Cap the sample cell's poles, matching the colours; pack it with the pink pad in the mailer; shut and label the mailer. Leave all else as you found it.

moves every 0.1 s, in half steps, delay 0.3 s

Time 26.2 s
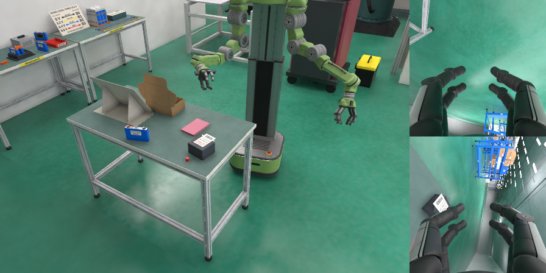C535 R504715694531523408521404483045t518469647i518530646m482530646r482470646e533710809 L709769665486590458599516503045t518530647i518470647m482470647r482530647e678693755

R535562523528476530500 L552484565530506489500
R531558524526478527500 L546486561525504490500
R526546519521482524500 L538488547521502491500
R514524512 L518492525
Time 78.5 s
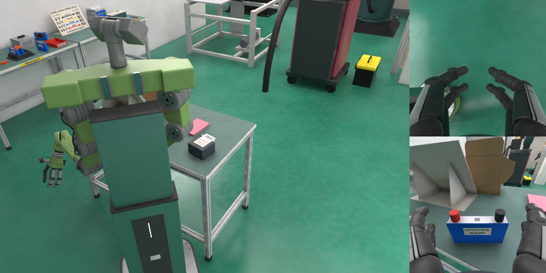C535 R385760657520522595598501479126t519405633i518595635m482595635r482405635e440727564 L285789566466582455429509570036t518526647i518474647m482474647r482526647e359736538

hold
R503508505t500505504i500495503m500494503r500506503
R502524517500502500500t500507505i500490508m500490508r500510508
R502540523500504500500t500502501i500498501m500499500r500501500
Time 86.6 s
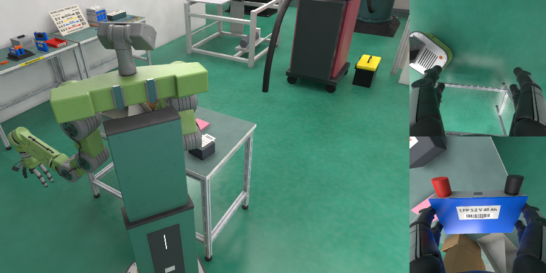C535 R436746643491598519407499462126t519422644i518581642m482580643r482423644e465708562 L286764543500600500411500545126t518574647i518426647m482426646r482574646e352723516

B441477556
Rt500535507i500438507m500436505 B438476558
B435475561
B433474563
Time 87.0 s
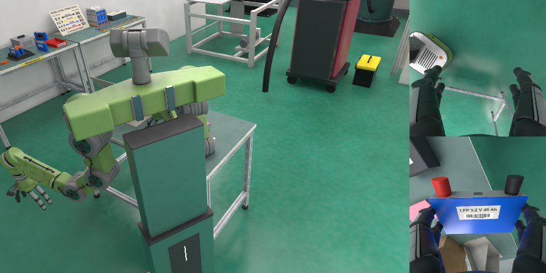C535 R432746624488598518414499449126t519422644i518581642m482580643r482423644e472708549 L298764503500600500405500532126t518574647i518426647m482426646r482574646e367723487

B432473565
B430472566
B429472567
B429472567
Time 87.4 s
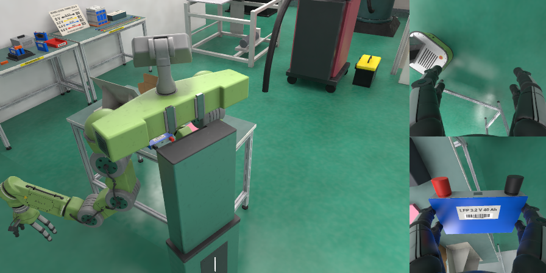C535 R431746600485598515425499434126t519422644i518581642m482580643r482423644e484708535 L321764458500600500401500514126t518574647i518426647m482426646r482574646e391723455

B429471568
B429471567
B430473566
B431473565
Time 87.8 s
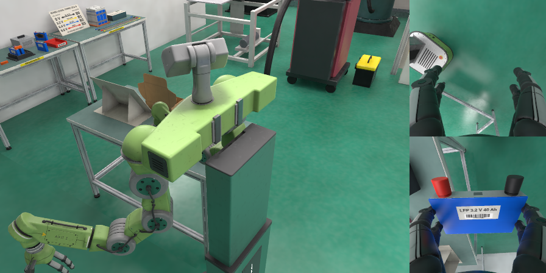C535 R435746575482598512439499421126t519422644i518581642m482580643r482423644e499708522 L355764414500600500400500494126t518574647i518426647m482426646r482574646e424723425

B432473564
B434474562
B436476561
B439477558
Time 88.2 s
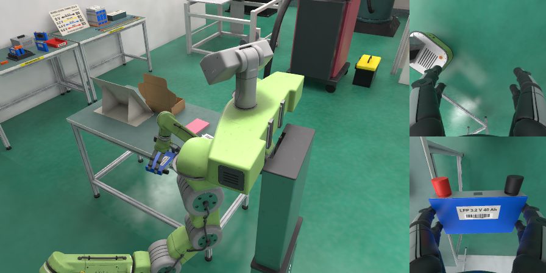C535 R444746552480598509455499410126t519422644i518581642m482580643r482423644e517708511 L396764378500600501403500475126t518574647i518426647m482426646r482574646e462723402

B442478554
B445479551
B449480548
B453482545
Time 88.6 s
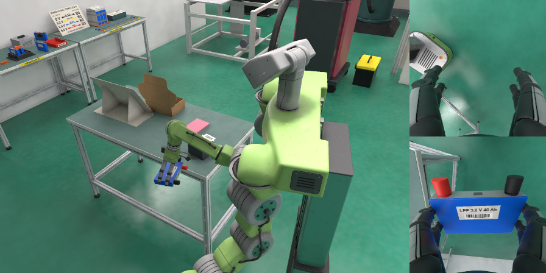C535 R455746532479598505472499404126t519422644i518581642m482580643r482423644e534708505 L439764353500600500409500459126t518574647i518426647m482426646r482574646e500723388

B457484541
B461486536
B466488532
B471490527
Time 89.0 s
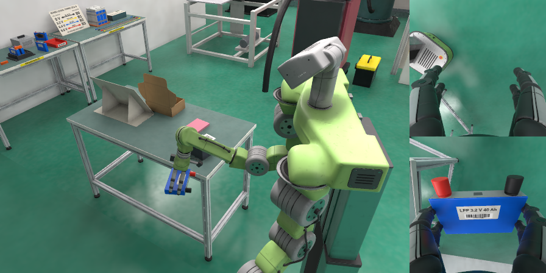C535 R466746519478598502485499401126t519422644i518581642m482580643r482423644e549708503 L475764339499600500416500446126t518574647i518426647m482426646r482574646e532723382

B476491522
B481493517
B487495513
B492498508
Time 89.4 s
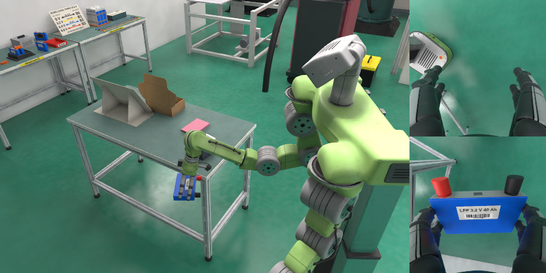C535 R475746511478598500494499400126t519422644i518581642m482580643r482423644e559708502 L499764332499600500421500439126t518574647i518426647m482426646r482574646e554723380

hold
B499498500
B499494500
B497490501
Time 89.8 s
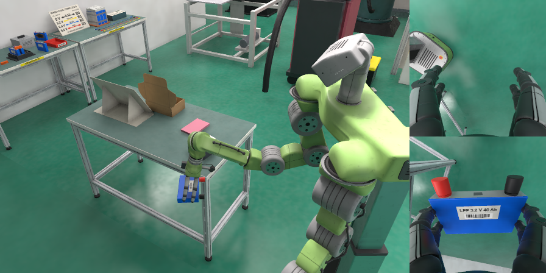C535 R478746508478598499498498400126t519422644i518581642m482580643r482423644e563708503 L509763331499600500423500436126t518574647i518426647m482426646r482574646e563723380

B495487501
B493483501
B492479501
B491475502
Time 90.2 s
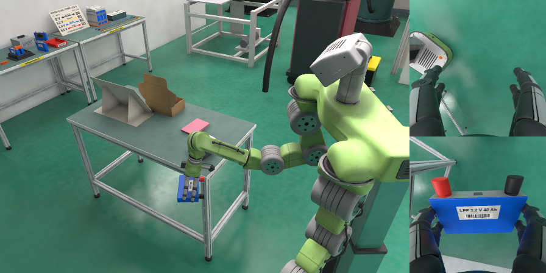C535 R478746510479598499498499400126t519422644i518581642m482580643r482423644e564708505 L509764333500600500423500436126t518574647i518426647m482426646r482574646e564723382

B490472502
B488469502
B487466502
B486463503
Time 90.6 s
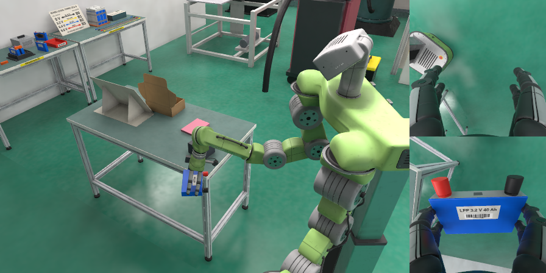C535 R482746519478598499498499400126t519422644i518581642m482580643r482423644e568708513 L514764342500600500423500436126t518574647i518426647m482426646r482574646e567723390

B485459503
B484456503
B482453503
B481450504
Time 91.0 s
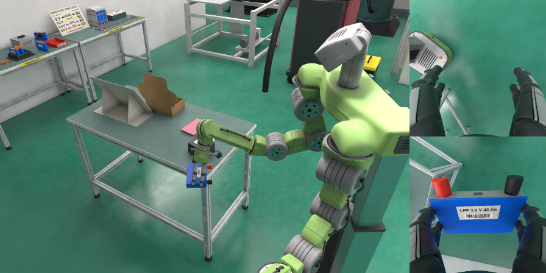C535 R487746533478598499499499400126t519422644i518581642m482580643r482423644e573708527 L520764356500600500424500435126t518574647i518426647m482426646r482574646e573723404

B481447504
B480445504
B479443504
B477440504
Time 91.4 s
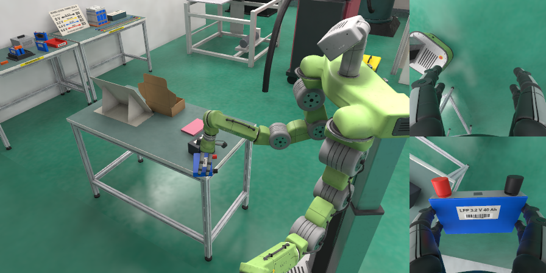C535 R494746552479598499500499400126t519422644i518581642m482580643r482423644e579708546 L529764375500600500424500435126t518574647i518426647m482426646r482574646e581723423

B477438505
B476436505
B476434505
B475433505
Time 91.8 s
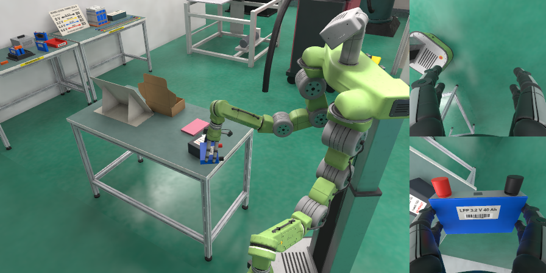C535 R502746575479598498501499400126t519422644i518581642m482580643r482423644e587708569 L539764399500600500425500434126t518574647i518426647m482426646r482574646e591723447

B475431505
B474430505
B474429505
B473428505
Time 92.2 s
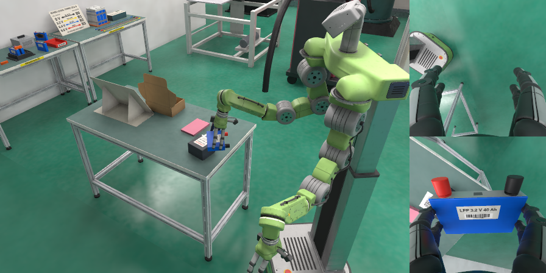C535 R511746601479598498503499400126t519422644i518581642m482580643r482423644e596708596 L551764425500600500426500433126t518574647i518426647m482426646r482574646e602723474

B473427505
B473427505
B473426506
B472426506
